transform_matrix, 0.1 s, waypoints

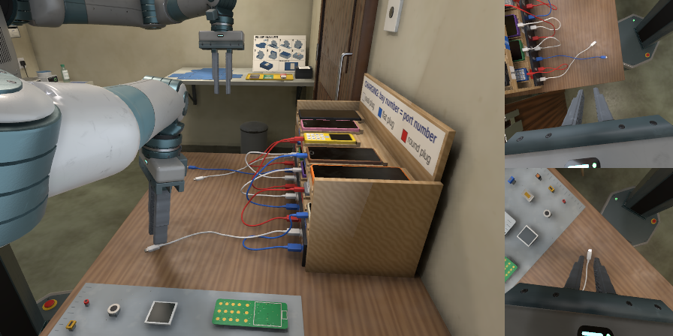R 428 -217 36, -16 -6 -99, -34 94 0, 24. L 605 228 209, -5 -20 -98, -96 26 0, 24. Camera 524 -717 416, 16 88 -45, 98 -18 0
right matrix: -0.925 -0.344 -0.160 0.428 -0.338 0.939 -0.061 -0.217 0.171 -0.003 -0.985 0.036; gripper: 0.024
left matrix: -0.257 -0.965 -0.055 0.605 -0.944 0.263 -0.201 0.228 0.209 0.000 -0.978 0.209; gripper: 0.024

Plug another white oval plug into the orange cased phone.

right matrix: -0.924 -0.349 -0.158 0.425 -0.342 0.937 -0.067 -0.218 0.171 -0.008 -0.985 0.028
left matrix: -0.257 -0.965 -0.055 0.605 -0.944 0.263 -0.201 0.229 0.208 0.000 -0.978 0.209
